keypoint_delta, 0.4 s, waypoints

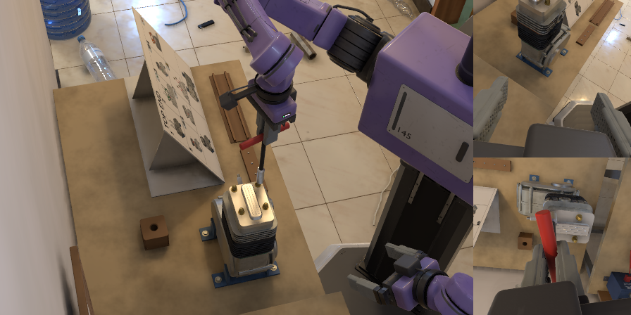R 111 1132 899, 0 100 1, 53 0 -85, 13. L 313 1227 664, -53 59 61, 75 0 66, 94. Base. Camera 1592, 4 80 60, 100 -5 0

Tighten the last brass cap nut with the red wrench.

R498499503493500478507500518 L500500500 B500500500
